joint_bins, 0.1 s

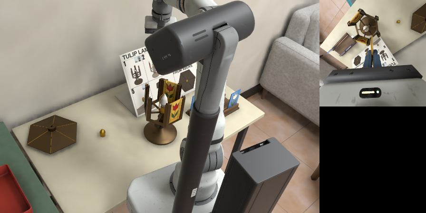R joints 9 5 101 0 74 15, 492 -69 1156, 0 0 -100, 41 91 0, 4. Torso joints 479. Base. Camera -428 477 1826, 63 -40 -67, -47 -88 8

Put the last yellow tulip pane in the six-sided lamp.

121 123 138 127 123 130 9 128 128 128 128
